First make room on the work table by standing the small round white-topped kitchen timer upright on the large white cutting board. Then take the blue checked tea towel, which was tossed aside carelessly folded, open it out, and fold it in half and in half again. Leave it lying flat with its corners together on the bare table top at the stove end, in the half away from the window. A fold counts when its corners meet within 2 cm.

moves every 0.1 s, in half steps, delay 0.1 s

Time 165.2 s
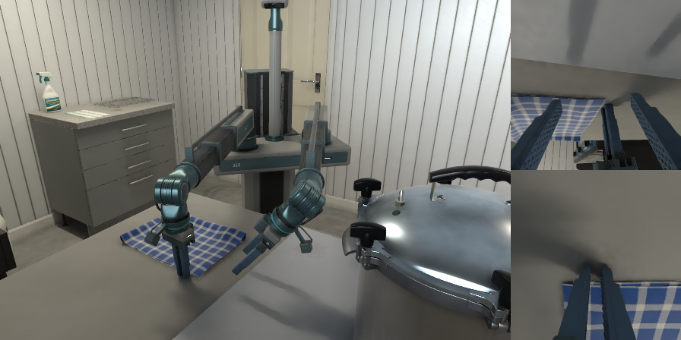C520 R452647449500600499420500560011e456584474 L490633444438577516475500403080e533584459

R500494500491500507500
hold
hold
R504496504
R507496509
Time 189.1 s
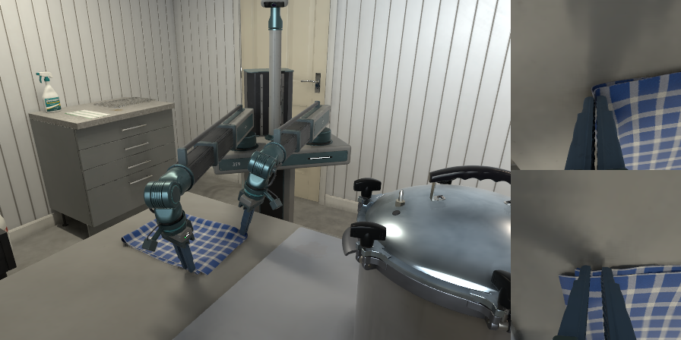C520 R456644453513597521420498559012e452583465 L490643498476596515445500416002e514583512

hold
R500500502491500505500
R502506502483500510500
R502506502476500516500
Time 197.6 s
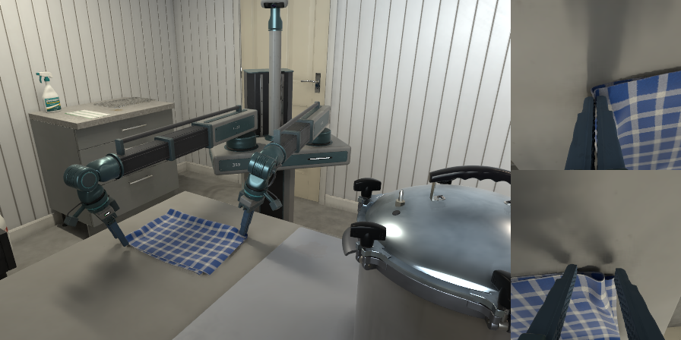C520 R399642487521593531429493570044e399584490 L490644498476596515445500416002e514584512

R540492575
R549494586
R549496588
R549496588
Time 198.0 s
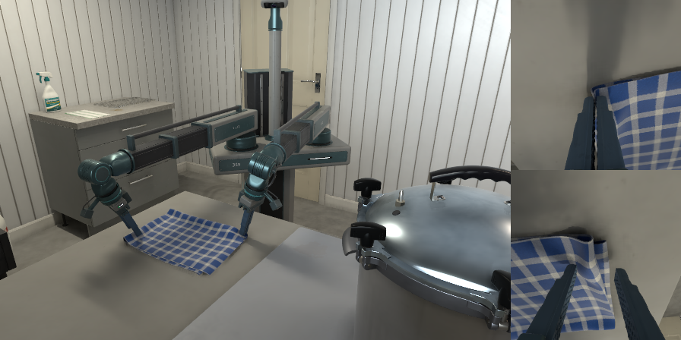C520 R407642503521592532429492570044e408584507 L490644498476596515445500416002e514584512

R549496586
R541496571
R530496554
R517496530
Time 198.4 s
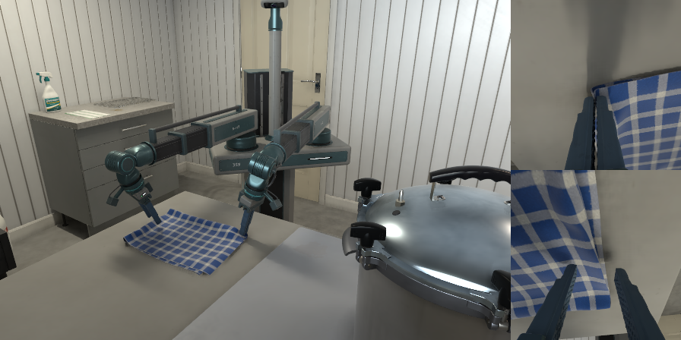C520 R417642520521592532429492570044e417584523 L490644498476596515445500416002e514584512

hold
hold
hold
hold
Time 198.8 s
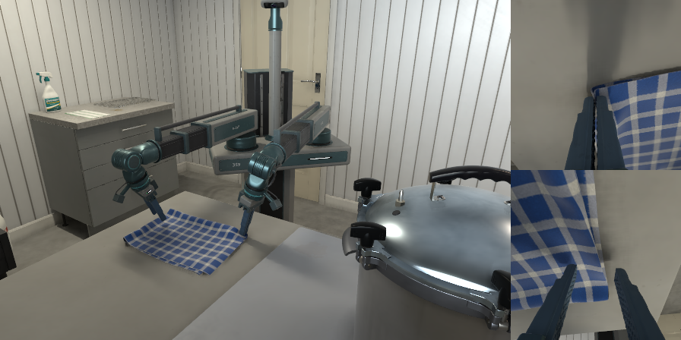C520 R418642522521592532429492570044e418584524 L490644498476596515445500416002e514584512

R498506498489498507494
R497514494479498512500
R498508496485498508500
R500502500494500503500
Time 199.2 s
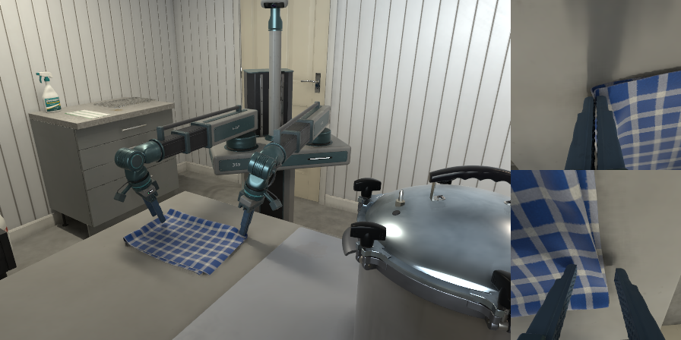C520 R417644521516596524429494570044e421584528 L490644498476596515445500416002e514584512

R500498500498500502500
hold
hold
hold
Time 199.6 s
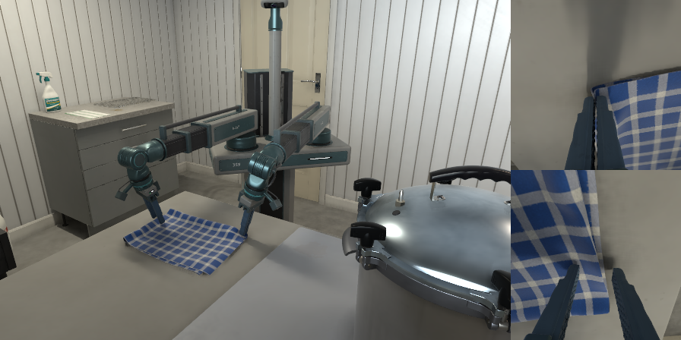C520 R417644521515596523429495570038e421584528 L490644498476596515445500416002e514584512

R502496502500500500487
hold
R504496502
hold
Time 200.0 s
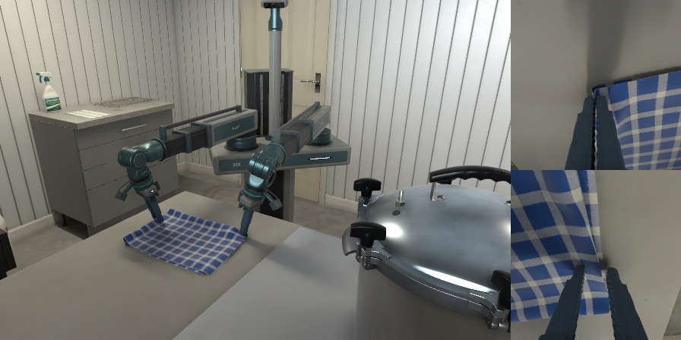C520 R417644521515596523429495570025e421584528 L490644498476596515445500416002e514584512

R502496502500500500488
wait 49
R502496502500500500494
R502498504500500500494
R502498504498500500494
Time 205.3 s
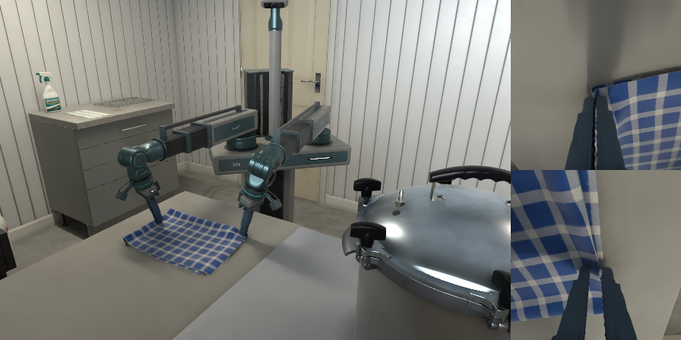C520 R417644521515596523429494570013e421584528 L490644498476596515445500416002e514584512

hold
R502496500
hold
R502496502500500502495
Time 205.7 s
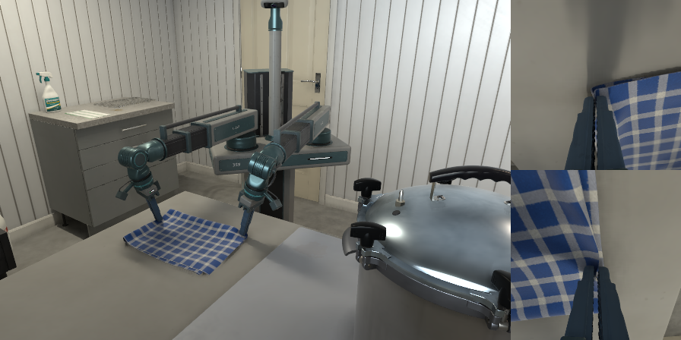C520 R417644521516596523428495570004e421584529 L490644498476596515445500416002e514584512

hold
hold
R502496502500500500500
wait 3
R504496504500500500514 L502498502500500500514
R505496507502500498508 L502496502500500500507
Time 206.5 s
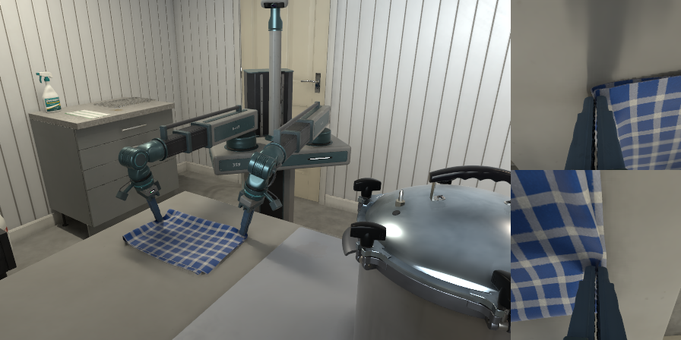C520 R418644522515596523428495570002e421584529 L490644498476596515445500416002e514584512

R505494507502500498518 L502496500500500500514
hold
L502496502
hold
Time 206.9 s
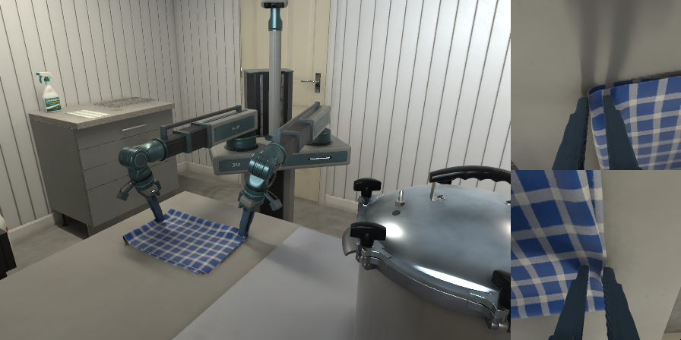C520 R418644522516596524428494570016e421584529 L490644498476596515445500416008e514584512

hold
R502496502
R502496502502500502500
R502496502504500504500 L502494502502500504500
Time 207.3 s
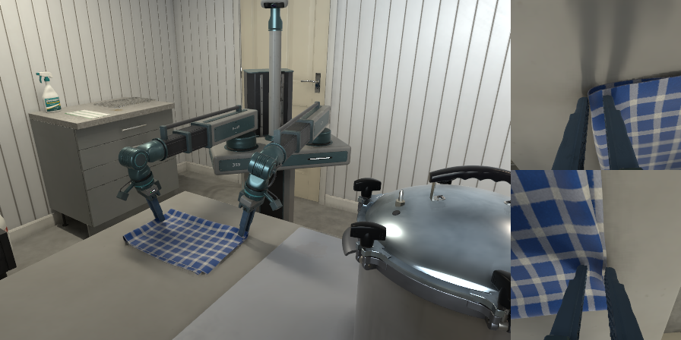C520 R418644522516596525428494570020e422584528 L490644498476596515445500416016e514584512

R502494502507498511500 L502492502503500506500
R502492502514496520500 L502488500507500511500
R502486500519496524500 L504482498510500515500
R502480500523494527500 L504480498512500517500
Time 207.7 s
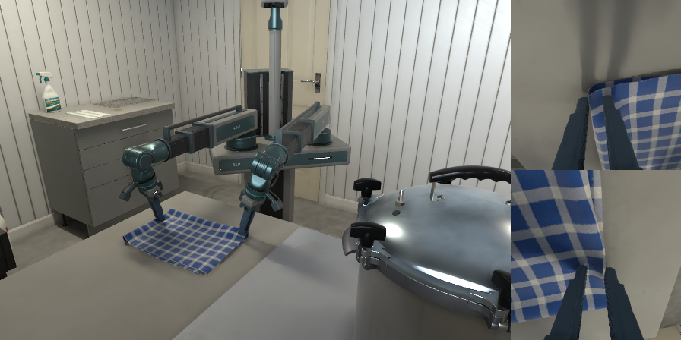C520 R418643522505594533429481567020e428584523 L490642498470594519445500416016e518584509

R502478496521494524500 L502478498510500517500
R511484473513496511500 L496480485508500515500
R520494448502498496500 L487484470507500511500
R526504426494500481500 L480488458505500509500
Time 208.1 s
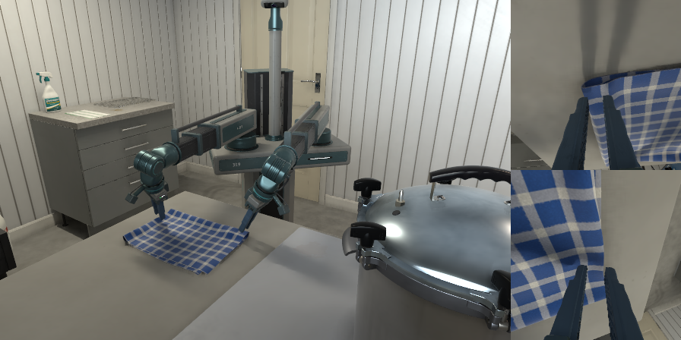C520 R420640518493590544430464561020e434584512 L489639495460588526445500416016e522584502

R530508413489502473500 L479490451503500506500
R530506407487502468500 L478490447503500506500
R532502407485500468497 L478490447504500504497
R534500413481500470500 L477492451502500504500
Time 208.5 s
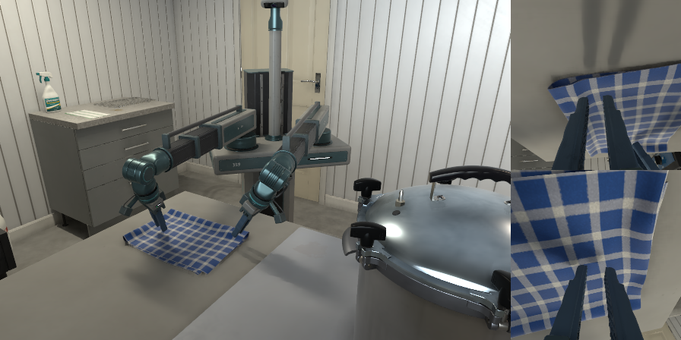C520 R426642498512592537425484564020e428584497 L484637484456585529445500416016e518584488

R537498420477502473500 L475492455
R537500422472504477500 L477494457500500502500
R536498426470504479500 L476496459
R536492427468504480493 L476496461500500500496
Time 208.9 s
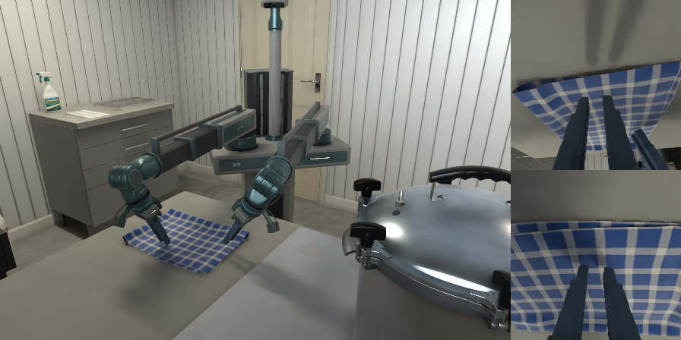C520 R434643479530593520425510565017e425584490 L479637473454584530445500416013e514584478

R538488428468504480492 L476496459500500500495
R538482428468504480500 L478496459
R536476427468504480500 L476496459
R536470427468504480500 L476496461
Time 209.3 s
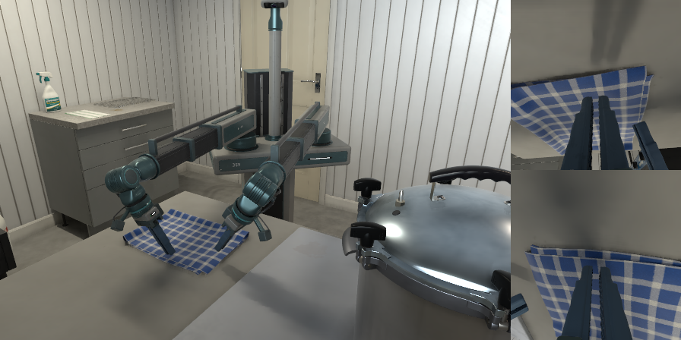C520 R442640462544590497430537561007e424584488 L473637464455584530445500417006e508584468

R536466429468504480500 L476496461
R528468445474502483500 L481496470
R520472462481502488503 L488494479500500500504
R512482481490502495503 L495494489500500500504
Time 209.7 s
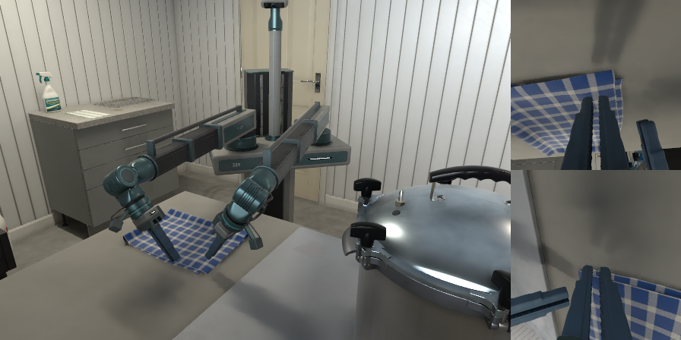C520 R449634447556580477438559552007e424584486 L468637455455584530445500417006e504584461

R504490496496500498503 L500494498498500500504
R502494500498500500503 L502496502498500502504
R502496502500500500496 L502496502500500500504
R502496502 L502496502500498500497
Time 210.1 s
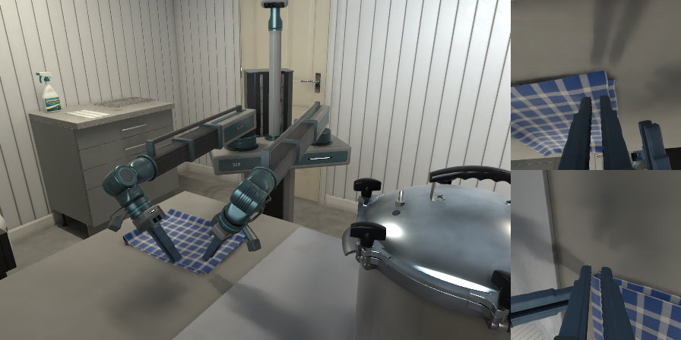C520 R450634447557579476439560551004e424584485 L468637455454584530445500417010e504584460

hold
hold
hold
hold
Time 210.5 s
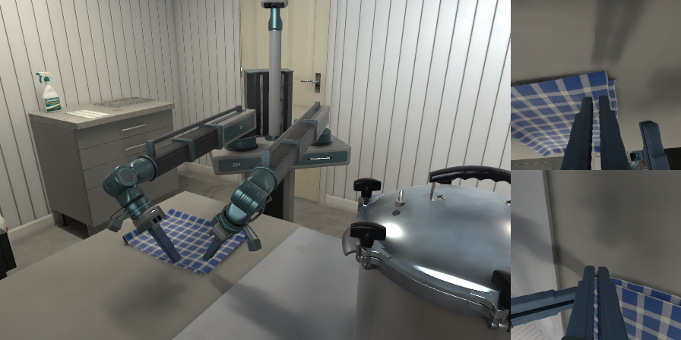C520 R450634447557579476439560552003e424584485 L468637455454584530446500416004e504584461

hold
R502500502 L500500502
R502512502e500518500 L500512502e498518496
R502526502e500532500 L502526500e498532496
R500532502e500538500 L502532500e500538496
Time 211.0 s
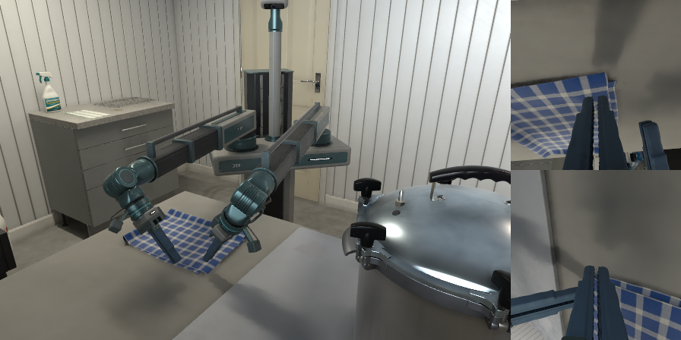C520 R450636447557579476439560552003e424587485 L468639455454584529446500416004e504587461

R500526502e500532500 L502526502e498532498
R502510502e500516500 L502512502e498516498
R502498502 L502498502
hold
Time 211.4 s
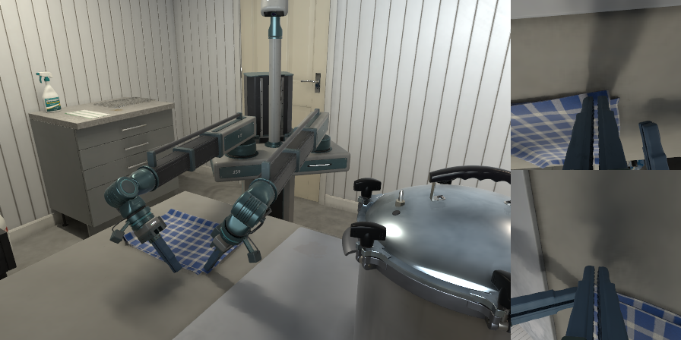C520 R450641447557579476439560552003e424592485 L468645455454584530446500416004e504592461

hold
hold
R502498500 L500498502
R502502500 L500502502
R502506502 L500506502
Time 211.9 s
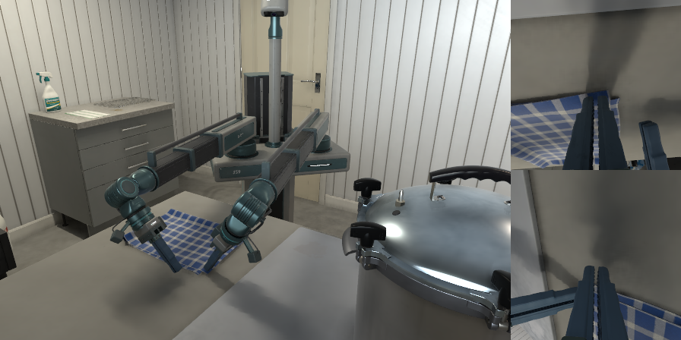C520 R450642447557579476439560552003e424592485 L468645455454584530446500416004e504592461

L502504502
R500498502
R500498500
hold
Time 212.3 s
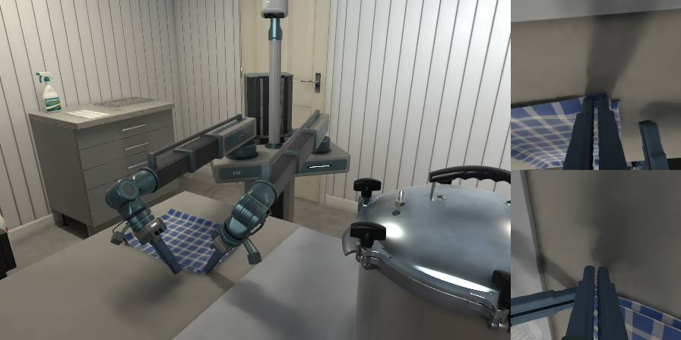C520 R450643447557579476439560552003e423593485 L468646455454584530446500416004e504593460

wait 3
R502496502 L502498500
hold
L502496502
hold
hold
L500498500
L498498500
hold
R500496500
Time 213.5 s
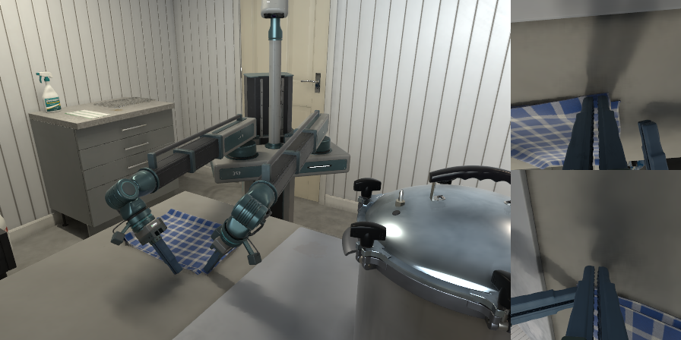C520 R450643447557579476439560552003e424593485 L468646455454584530445500416004e504593460

hold
hold
hold
L496496500498496500500
L492496497498492500500
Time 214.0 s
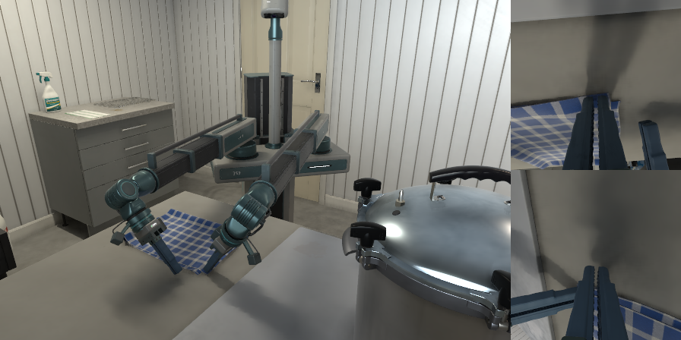C520 R450643447557579476439560552003e423593485 L467646454453584529447500415004e504593460

L490498495498490500500
L490496495500486500500
L492496495500486500500
L494498495498492500500
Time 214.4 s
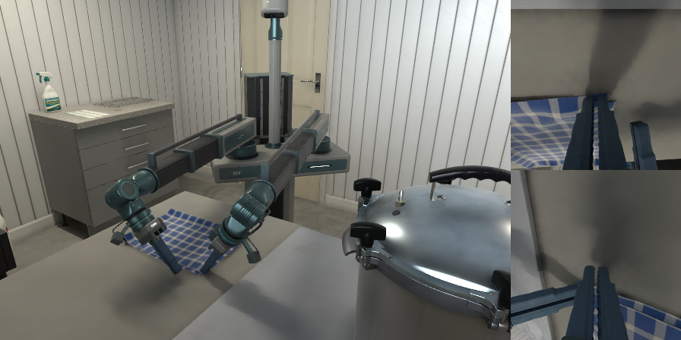C520 R450643447557579476439560552003e424593485 L465646453451584525454500411004e504593462

L498496498498496500500
hold
hold
L498496500500496500500
L496496498500494500500
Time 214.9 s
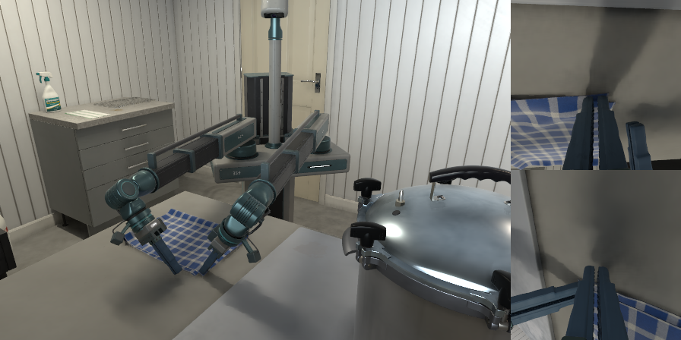C520 R450643447557579476439560552003e424593485 L465646453450584523457500410004e504593462

L496498498498492500500
L496498498498492500500
hold
hold
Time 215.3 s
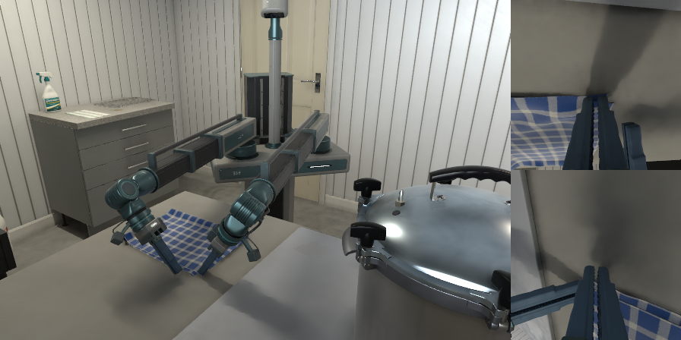C520 R450643447557579476439560552003e424593485 L464646452450584521461499408004e503593463

L500496500500500500500
hold
hold
R493494505494506501500 L502496502500500500500
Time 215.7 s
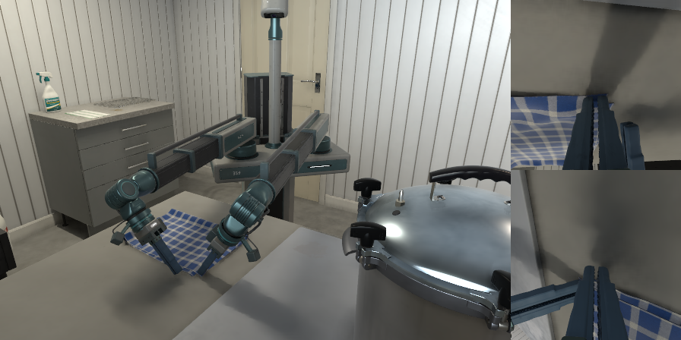C520 R449643447556579475439560552003e424593485 L464646452449584521461499408004e503593463

R485494510487512505500 L502494502500500502500
R474492517481518508500 L502492500502498504500
R466488520477524510500 L502490500504498504500
R463482524475526509500 L502488502504498504500
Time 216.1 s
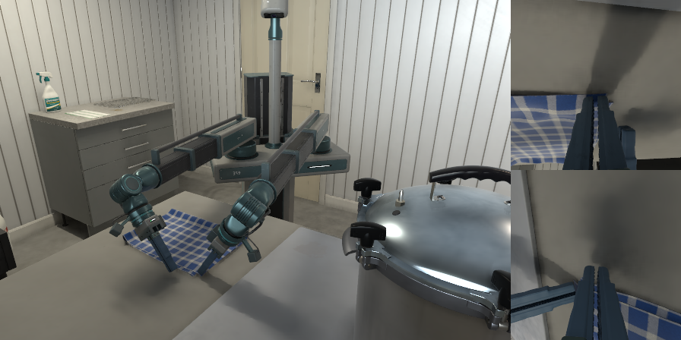C520 R444642450548577459442563552003e424593499 L464645452448582522461500408004e504593462

R461480524475524511500 L502488502501498506500
R457486525478520518500 L500490500502498504500
R455496529485518525500 L496492500502496502500
R450504533493516529500 L494492499502496502500
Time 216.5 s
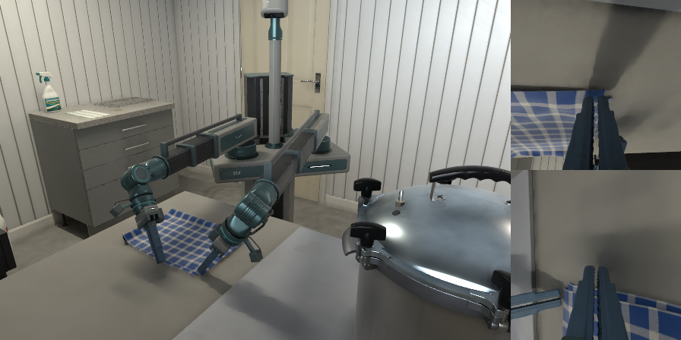C520 R434640455530574440442564551003e427593515 L463644452445580522464500407004e506593462

R448508537496514534500 L494492499500496502500
R446506536498514536500 L494494497500494502500
R446500538498514534500 L494494499500494500500
R446496538498514534500 L496494500500494500500
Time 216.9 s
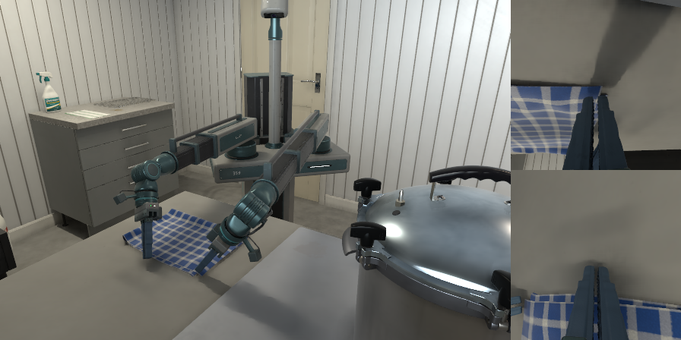C520 R422642463504577437433549556003e431593525 L462643451443580520467500406004e505593463

R446490538498514536506 L494494497500494502500
R447486541498514536500 L494494497500494502500
R445484540500514534528 L494494499
R441486544503512528500 L492496499500494500500
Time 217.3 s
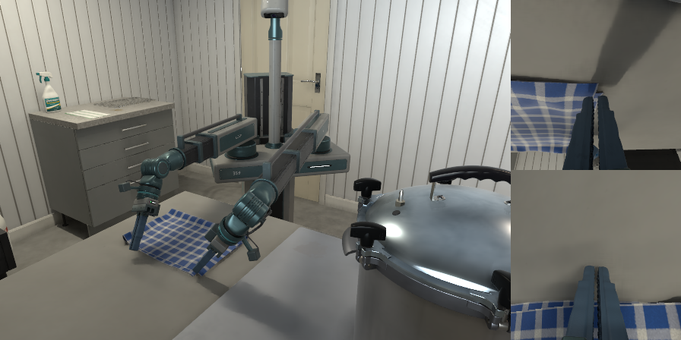C520 R410640472477574437428531563003e435593534 L460643450442579518471500404004e505593463

R436490547504510521540 L490498497500492500500
R436496553508508515500 L490498497498492500500
R444502556509506509500 L490498497498494498500
R472502557508502505500 L492498499500496498500
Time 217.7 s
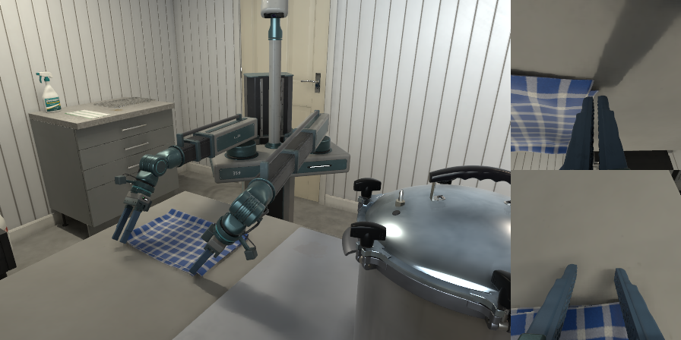C520 R396640483465574443429519568043e431593540 L458643449441580514476500403004e503593464

R502502559506502503500 L494498499500496500500
R524502561504502500500 L496496500
R532502558504500498500 L496496500500498500500
R527500547 L496496500
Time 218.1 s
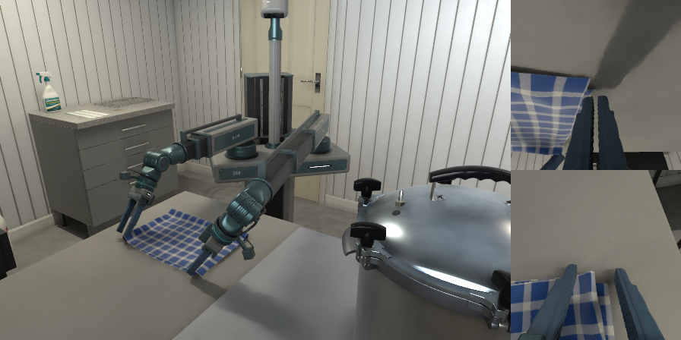C520 R399641495464576446430516569043e435593551 L456643449441580513478500402004e501593464

R519498532502500498500 L498496500
R512498517
hold
hold
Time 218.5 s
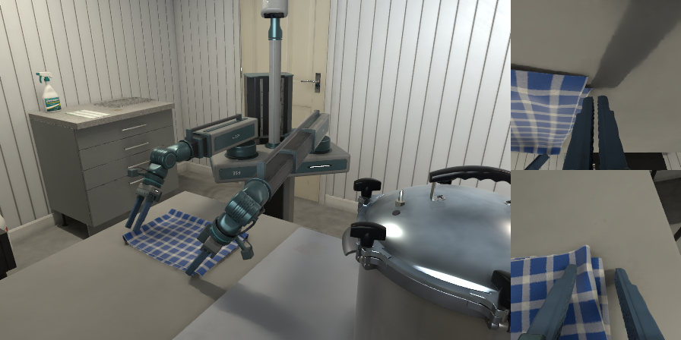C520 R401641500465577446430516569043e437593555 L456643448442580513479500402004e501593464

hold
R502500502508502505496 L500502504498500496500
R504504500515506510495 L502506504497498492500
R506504499517508512500 L502506502497498492500
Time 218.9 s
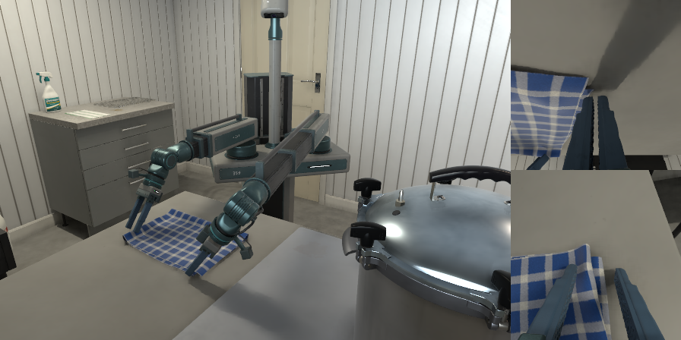C520 R402642499460579453431508572043e439593552 L456645449445582512479500402004e499593465

R506502501517506512500 L502504502497500494500
R504500500511504507500 L500502502
hold
hold
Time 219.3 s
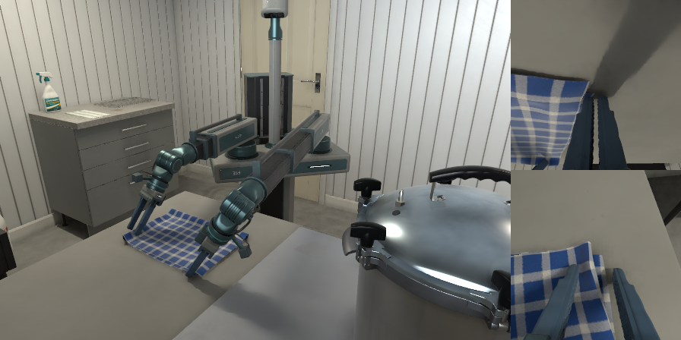C520 R402643499455580459433500574038e442593547 L456646449447584511479499402004e498593466

L502498502500500500500
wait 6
R502496502500500500487
hold
hold
hold
hold
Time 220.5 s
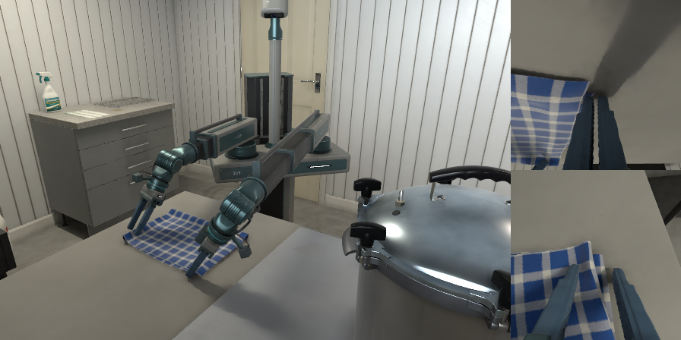C520 R402643499455580459433500574026e442593547 L456646449447584511479500402004e498593466

hold
R502498502500500500487
hold
hold
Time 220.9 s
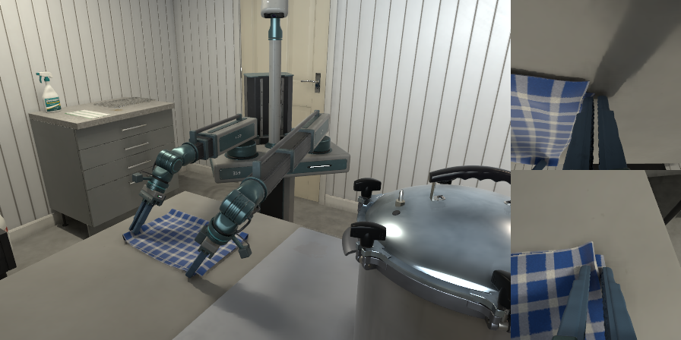C520 R403643499455580459433500574012e442593547 L456646449447584511479500402004e498593466

R502496502
R502496502500500500494
R502496502500500500494
R502496502500500500495
hold
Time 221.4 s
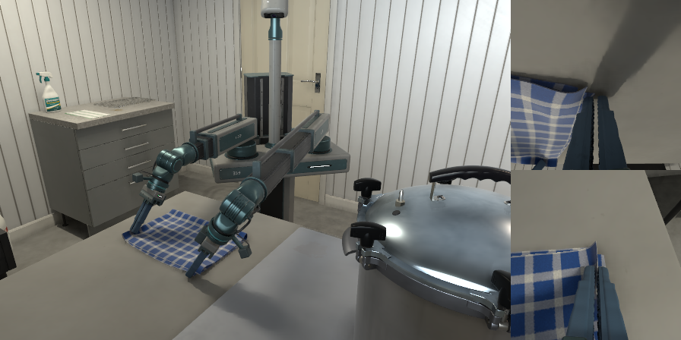C520 R403643500455580459433500574003e442593548 L456646449447584511479500402004e498593466

hold
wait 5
R502498502500500500514
R502498502500500500512
hold
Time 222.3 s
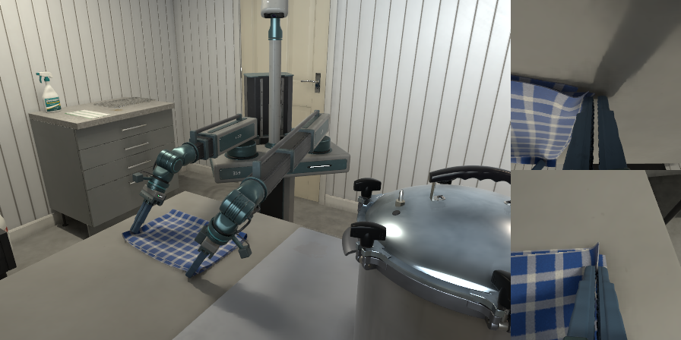C520 R403643500455580459433500574002e442593548 L456646449447584511479500402004e498593466

R500496500
hold
hold
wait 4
R498496498
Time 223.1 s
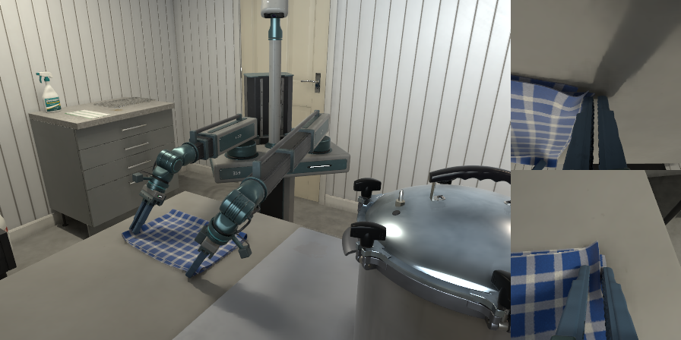C520 R403643499455580459433500574014e442593547 L456646449447584511479500402004e498593466

R495494491498500502500
R486490478496500504500
R476484463493500507500
R469480452491500509500
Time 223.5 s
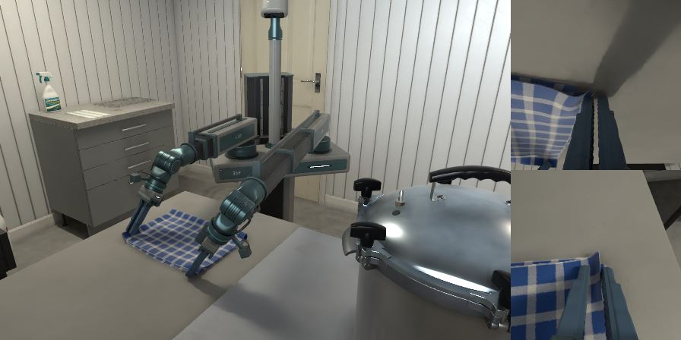C520 R399641494453577457433500574014e440593544 L456646449447584511479500402004e498593466

R473480449489498507500
R495486453488496499495 L502496502
R528494463485492488500 L502494502500500502500
R554496468482488480494 L502492502502500504500
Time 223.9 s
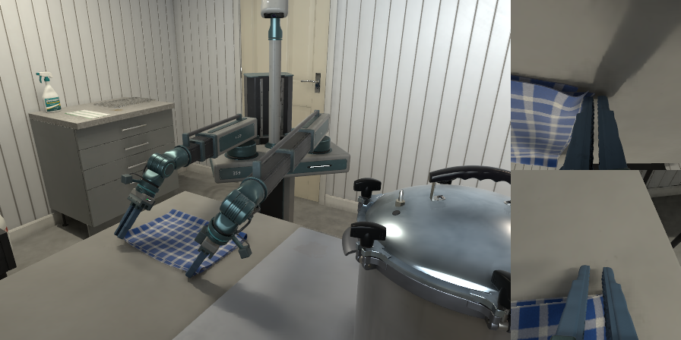C520 R399639484456574449430508571014e438593538 L456646449446583511479500402004e498593466

R565494473481488474500 L502490500502500504500
R569494475481486470500 L502490500500500504500
R573490474481484470500 L502490502500500504500
R571492476487486468500 L502490502502502504500
